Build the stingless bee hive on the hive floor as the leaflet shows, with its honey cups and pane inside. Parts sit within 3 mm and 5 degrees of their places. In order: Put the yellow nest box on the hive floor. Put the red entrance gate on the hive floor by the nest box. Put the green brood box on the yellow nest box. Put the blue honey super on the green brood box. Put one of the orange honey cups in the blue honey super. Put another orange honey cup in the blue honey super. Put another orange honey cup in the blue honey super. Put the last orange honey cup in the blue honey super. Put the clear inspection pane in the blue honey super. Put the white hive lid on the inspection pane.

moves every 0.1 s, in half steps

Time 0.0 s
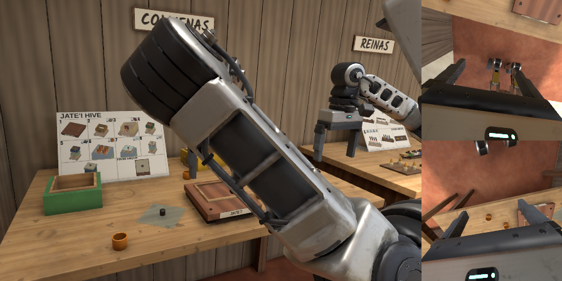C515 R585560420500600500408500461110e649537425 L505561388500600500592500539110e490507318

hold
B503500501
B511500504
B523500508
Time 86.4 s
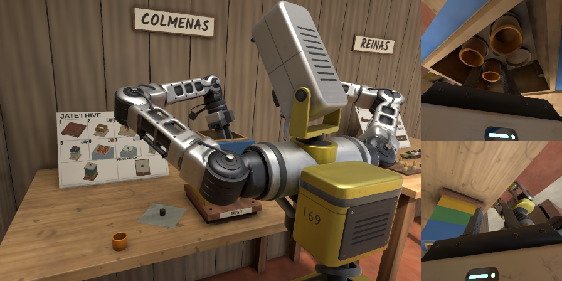C515 R575564481486593465593500463044e649527476 L518568462535592485537500593043e451529416

hold
hold
R518504506 L497484503
R538506513 L493464506
R561510522 L491442504
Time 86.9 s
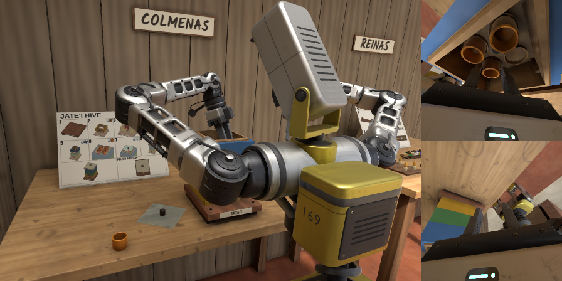C515 R579564482486593465593500463044e652529475 L517565462535592485537500593043e452528417

R570512524 L487428505
R560512520 L489426505
R541510515 L491434498
R520506507 L476460485e498482482
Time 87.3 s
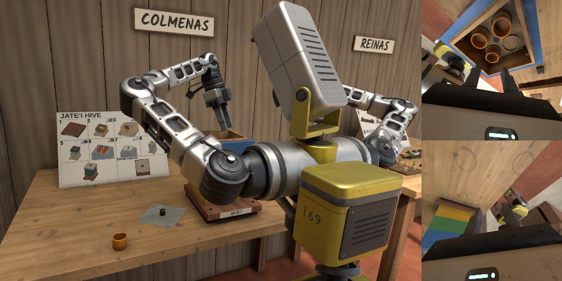C515 R591567487486593465593500463044e659535471 L515550463535593486537500593043e455523416

L452486472e477498462
L428506458e458516446
L413514447e449528434
L405518441e447534426
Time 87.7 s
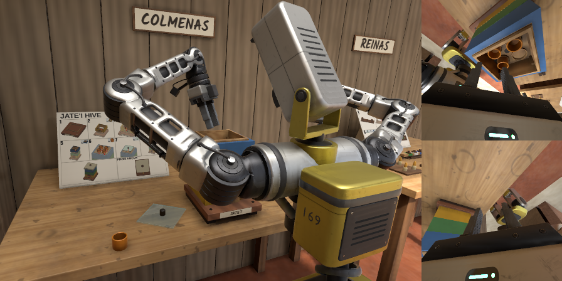C515 R592567487486593465593500463044e660536471 L501549455535592486537500593043e447525405

L404520437e453536423
L404522435e460538421
L405526439499500502500
L419552447
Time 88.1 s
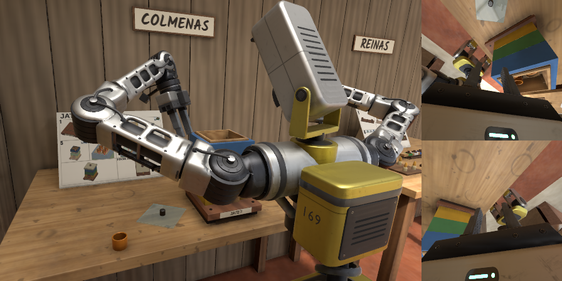C515 R592567487486593465593500463044e660536471 L480554441535593486537500593043e438534388

L441580461
L466592477
L486588491
L496568499
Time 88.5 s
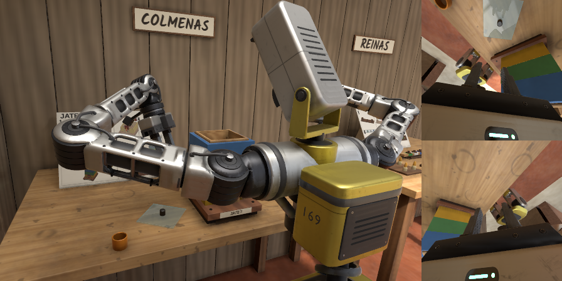C515 R592567487486593465593500463044e660536471 L472572435535593485537501593043e434545378

L498544500
L498520500
hold
L500500500
hold
B500500501
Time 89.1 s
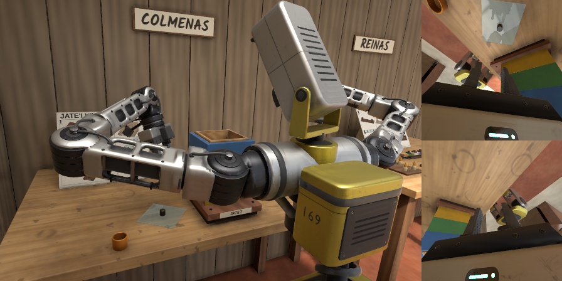C515 R592567487486593465593500463044e660536471 L471578435534593485537501593043e434547377

B502500511
B505500527
B507500545
R496500501 L498500499 B509501556
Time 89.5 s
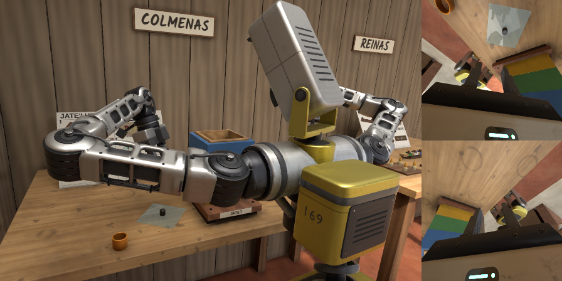C515 R584567490489593464595500470044e652536479 L467578430535593488530501595043e434547369

B510501560
B509500556
B507500545
B505500528
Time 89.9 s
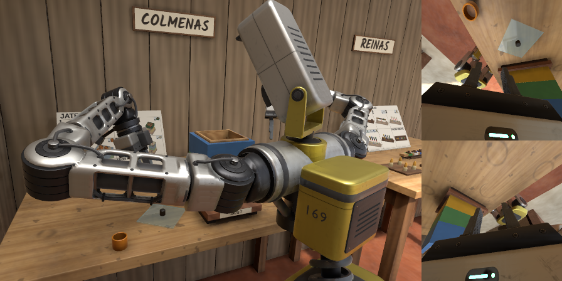C515 R565567496495593463599499486044e634535496 L460578417537593494514501599043e437547351

L500500502
R502500501
R504500501500500500500
hold
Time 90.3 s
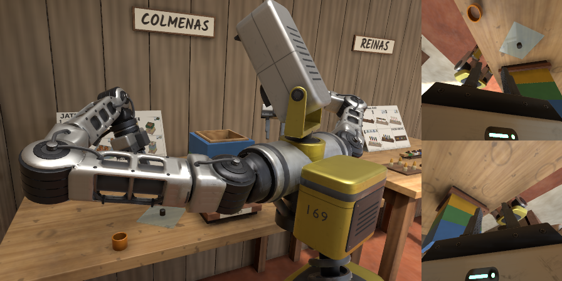C515 R563567496496593463599499487044e632536498 L459578416537593494513501599043e437547349

hold
hold
L494510491500508500500
L485524481500516500500
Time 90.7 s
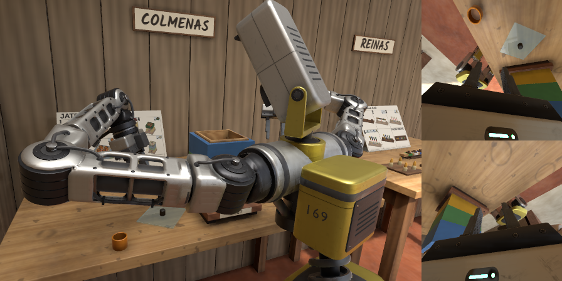C515 R563567496496593463599499487044e632536498 L458579415537593493517501599043e437547349

L474542467500526500500
L463556459500538500519
L456564453502546500500
L454566454502548500500
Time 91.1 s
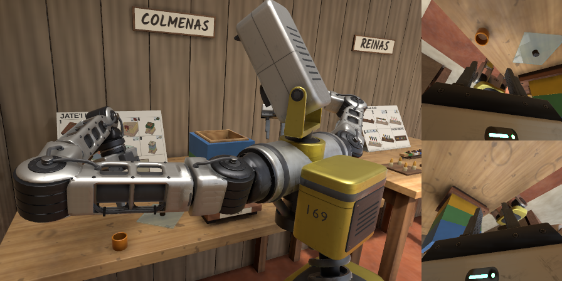C515 R563567496496593463599499487044e632536498 L450592406534593484544500590062e438552344

L462560460500540500500
L473552472500530500500
L484542485500516502500
L492534494500506502500
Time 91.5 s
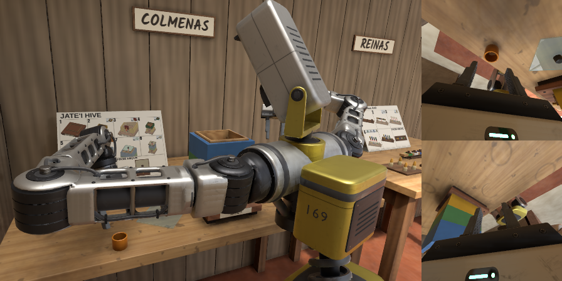C515 R563567496496593463599499487044e632536498 L445602400530593478560500580062e439555341

L497520497
hold
hold
hold
L500514498
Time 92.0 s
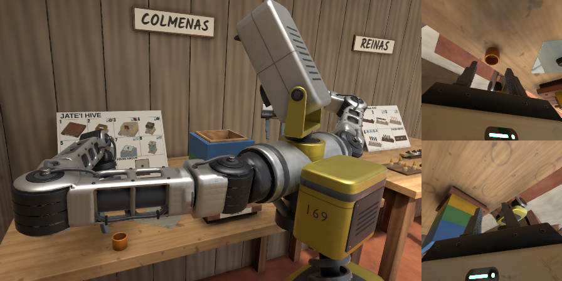C515 R563567496496593463599499487044e632536498 L444604400530593478560500580062e439555341

L497530495
L497540495498502500500
L497540497
L500532500500500500500
